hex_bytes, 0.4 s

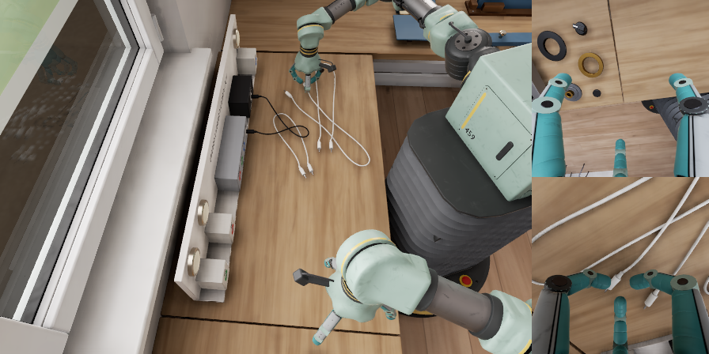R 108 955 960, 0 100 0, -87 0 -49, 30, tips 0 -23 133, 20 11 132, -20 11 133. L 120 699 136, 0 100 0, -29 0 96, 142, tips 0 82 147, 71 -41 147, -71 -41 147. Base. Camera 1690, -4 86 51, 100 4 0

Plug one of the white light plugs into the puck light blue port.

8087FF82B800800800CA1800800800800800800800800800800800800800800800000800800800800800800800800800800800800
